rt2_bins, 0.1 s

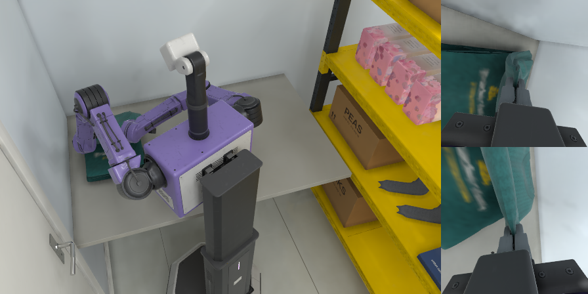R 528 23 191, 68 -29 -68, 62 -27 74, 7. L 610 215 191, 72 -16 -67, 62 -27 74, 7. Base. Camera -640 509 1423, 50 -44 -75, -66 -75 0

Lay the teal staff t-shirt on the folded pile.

0 123 131 120 128 129 128 243 124 130 120 128 130 128 238 128 128 128
